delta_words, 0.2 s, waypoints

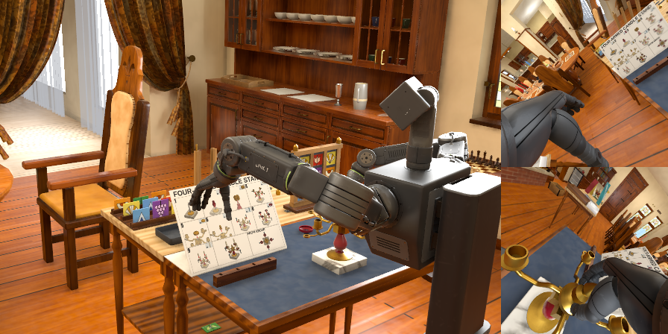R 345 721 1914, 0 100 0, -87 0 -49, 31, tips 13 17 104, 20 61 105, 5 61 105, -8 34 55, -18 33 49. L -73 513 1347, 0 100 0, 71 0 -70, 81, tips 13 10 103, 18 -89 104, 3 -90 105, -11 -90 102, -24 -88 86. Base. Camera 918, 1 28 96, 100 -3 0

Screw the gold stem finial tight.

R right 0 tipaway 0 close 1t500502500i500498500m500498500r500501500l500500500 L right 0 B500500500
